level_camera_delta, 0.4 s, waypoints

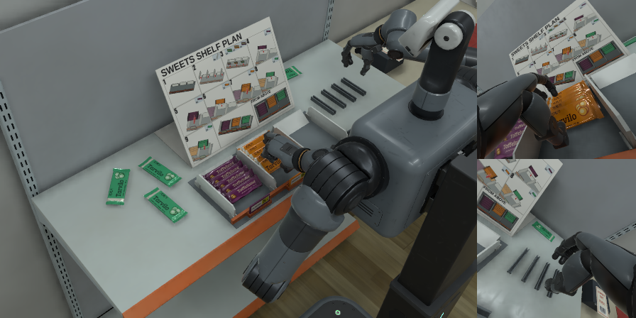R 396 1040 1384, 0 100 0, -66 0 75, 42, tips 17 17 124, 26 76 125, 6 76 125, -13 40 67. L 138 1151 1097, -26 89 37, 70 44 -56, 35, tips 17 -11 111, 27 -81 113, 6 -44 69, -13 -41 62. Base. Camera 1194, 2 73 69, 100 -3 0

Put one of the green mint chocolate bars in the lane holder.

R500500500500500500501t500500500i501500500m500500500r500500499 L452464473491514503500t500500501i500500500m500500505r500501504 B500500500
